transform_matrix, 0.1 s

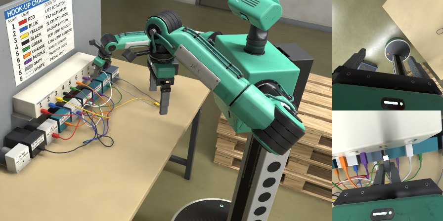R 585 -602 982, 29 -22 -93, -60 -80 0, 15. L 505 318 1404, 0 0 -100, 0 -100 0, 110. Base. Camera 753 1182 1968, -25 -79 -56, -96 25 8
right matrix: 0.747 -0.598 0.291 0.585 -0.556 -0.802 -0.219 -0.602 0.364 0.002 -0.931 0.982; gripper: 0.015
left matrix: 1.000 0.001 -0.002 0.505 0.001 -1.000 -0.001 0.318 -0.002 0.001 -1.000 1.404; gripper: 0.110
base: 0.000 0.000 0.000

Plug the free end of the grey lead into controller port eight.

right matrix: 0.748 -0.598 0.289 0.587 -0.558 -0.802 -0.215 -0.602 0.360 0.000 -0.933 0.982; gripper: 0.000
left matrix: 1.000 0.001 -0.001 0.505 0.001 -1.000 -0.001 0.318 -0.001 0.001 -1.000 1.404
